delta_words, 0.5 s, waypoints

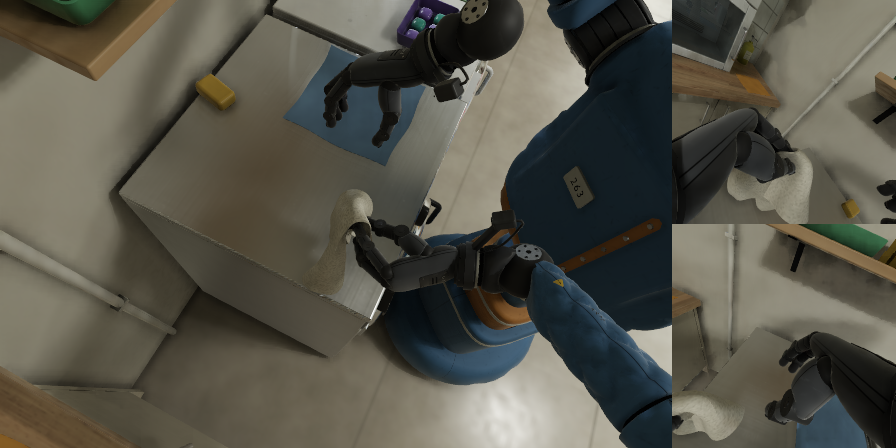R 77 495 372, -13 96 -24, -88 0 48, 57, tips 17 10 124, 27 83 125, 6 84 124, -16 84 121. L 95 547 225, -61 32 72, 73 -12 67, 1, tips 16 -35 125, 24 -54 126, 6 -51 126, -13 -47 121. Camera 1618, 9 92 39, 100 -9 0

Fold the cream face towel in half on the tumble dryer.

R left 14 down 33 away 42 tipnear 9 ccw 7 tipleft 3 open 1t500500500i500500500m500500500r500500500 L left 17 up 21 near 22 tipnear 13 cw 16 tipleft 3 close 1t506461481i498523490m500512493r500500500
